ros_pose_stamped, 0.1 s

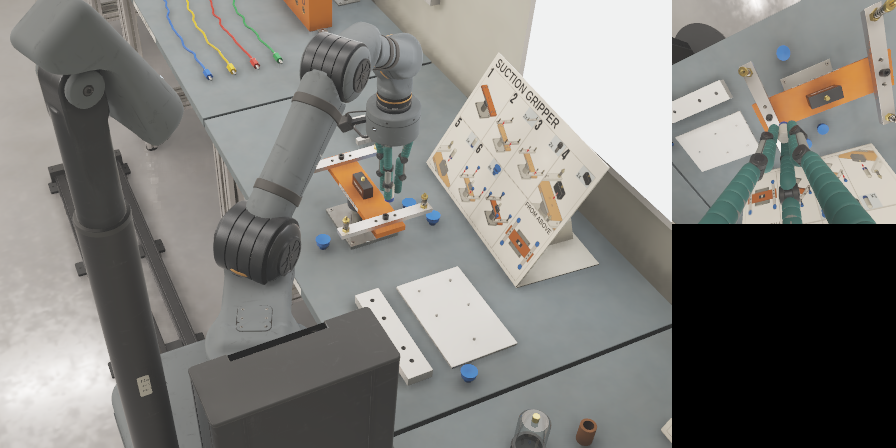R 464 -426 157, 0 -1 -100, 94 34 -1, 16. Base. Camera -695 229 1273, 67 -31 -67, -42 -91 0
pose: {position: {x: 0.4640, y: -0.4265, z: 0.1566}, orientation: {x: 0.574, y: 0.819, z: -0.004, w: 0.000}}
gripper: {position: 0.0161}
base: {forward: 0.0000, left: 0.0000, turn_left: 0.000}

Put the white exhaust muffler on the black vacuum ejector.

pose: {position: {x: 0.5133, y: -0.4151, z: 0.1656}, orientation: {x: 0.485, y: 0.874, z: 0.000, w: 0.000}}
gripper: {position: 0.0000}
